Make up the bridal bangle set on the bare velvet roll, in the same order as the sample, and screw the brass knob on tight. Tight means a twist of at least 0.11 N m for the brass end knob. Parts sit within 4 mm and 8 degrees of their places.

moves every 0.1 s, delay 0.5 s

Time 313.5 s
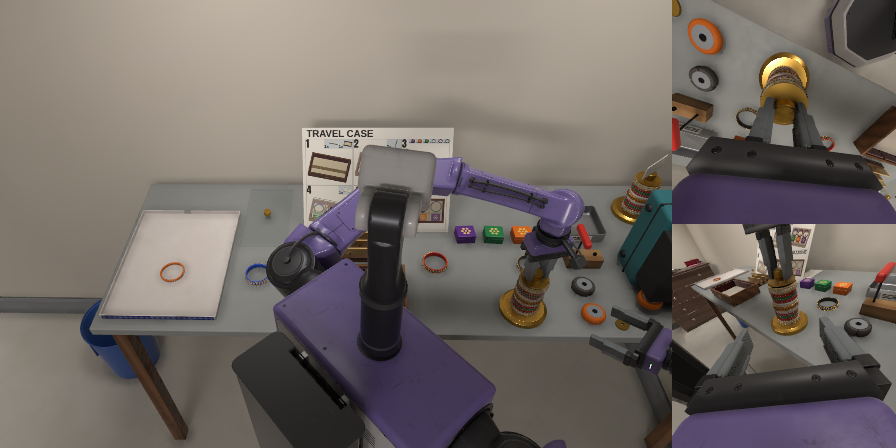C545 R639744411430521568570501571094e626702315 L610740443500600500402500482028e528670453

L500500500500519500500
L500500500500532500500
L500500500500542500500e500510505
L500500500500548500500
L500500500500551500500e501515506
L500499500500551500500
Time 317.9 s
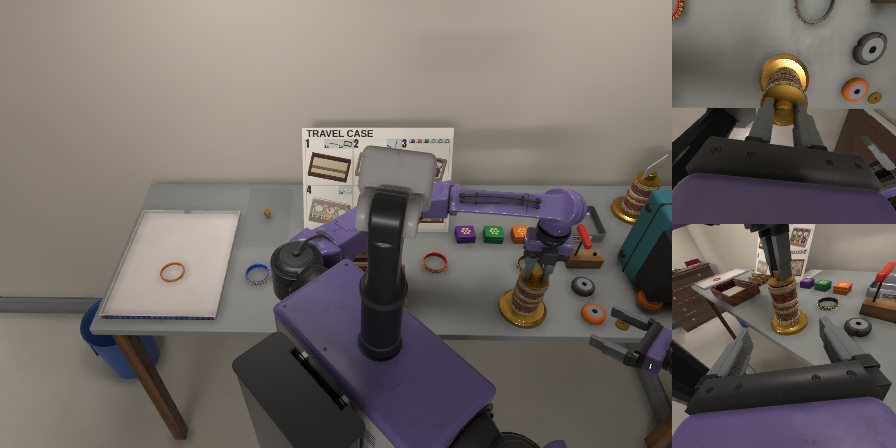C545 R639744411430521568570501571094e626702314 L610739442501600500595499469029e528694458

hold
hold
hold
hold
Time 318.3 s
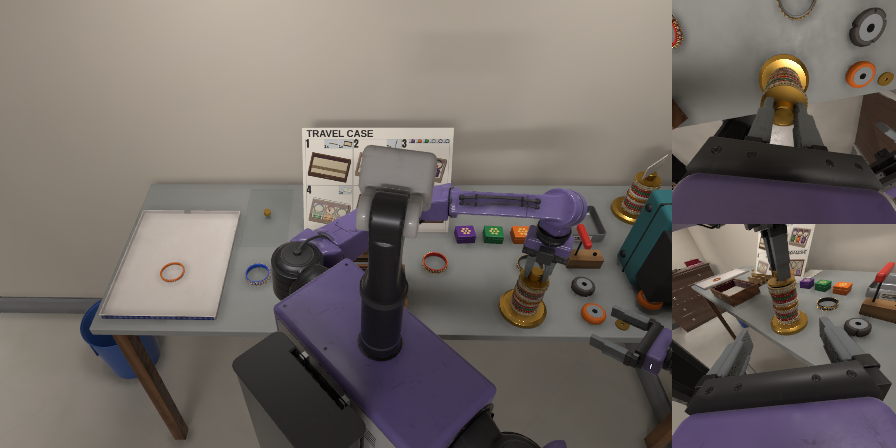C545 R640744411430521568570501571094e626702314 L610739442500600500591500458029e528695458

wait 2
L500501499500505500507
L500501499500511500500
L500500499500519500500
L500500500500524500500
L500500500500528500500
L500501500500529500500e499508499
L500501500500530500500
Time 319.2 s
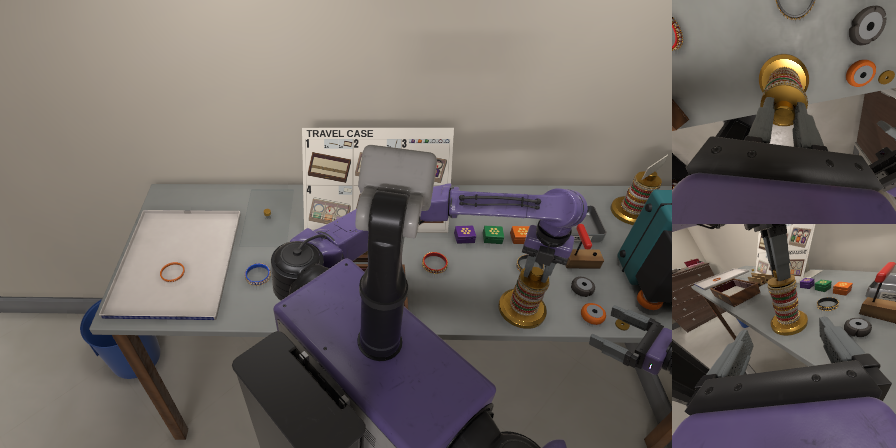C545 R639744411430521568570501571094e626702314 L610740442500600500590500456029e528695458

L500500500500529500500
L500500500500525500500
L500500500500520500500
L500500500500512500500
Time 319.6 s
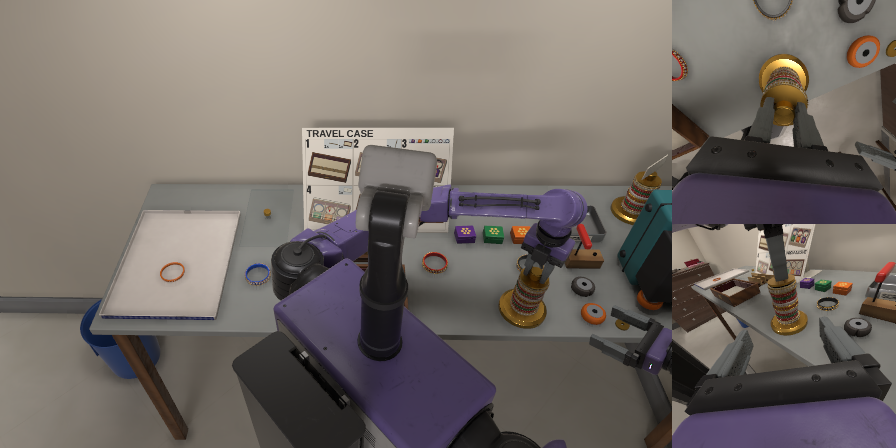C545 R640744411430521568570501571094e626702314 L610740442500600500571499430029e528697457

hold
hold
hold
hold
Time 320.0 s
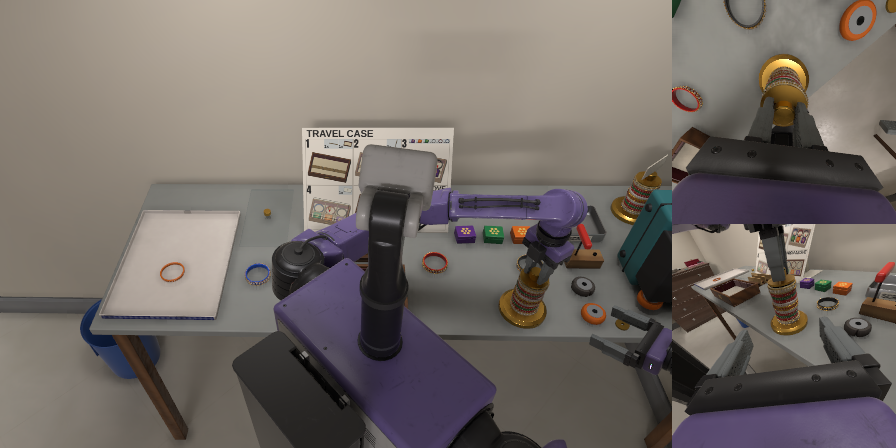C545 R640744411430520569570501571094e626701315 L610740442500600500547500412030e529698457

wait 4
L499500500500500500533
Le501504499
hold
L500500500
hold
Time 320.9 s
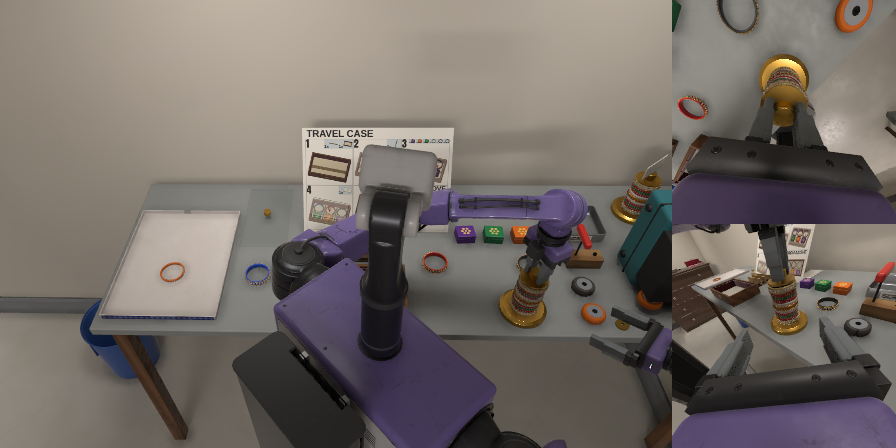C545 R640744411430521568570501571094e626701315 L610740442500600500543499410029e529698457

hold
L500496500500500500532
L501491500
L501481501
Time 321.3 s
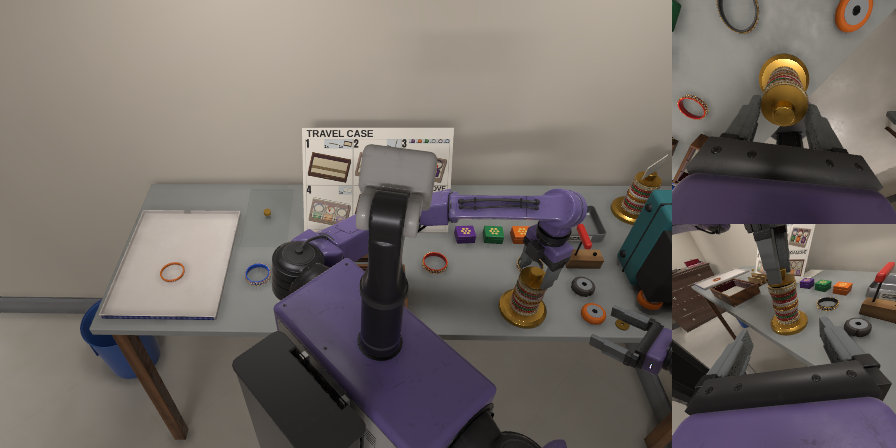C545 R640744411430521568570501571094e626701315 L610740442500600500543499410062e529699457

L501471501
L499461501
L497455500e501474499
L489454501e495474505
